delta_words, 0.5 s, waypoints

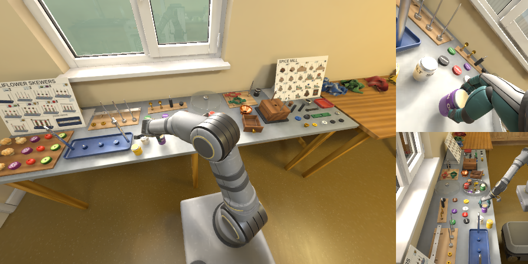R -204 564 455, 0 100 0, -7 0 100, 37, tips 13 14 105, 18 64 105, 3 63 105. Base. Camera 635, 0 75 66, 100 0 0

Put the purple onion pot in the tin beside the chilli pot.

R right 152 up 24 away 50 ccw 18 close 15t501522495i499486497m501491498 B500500500
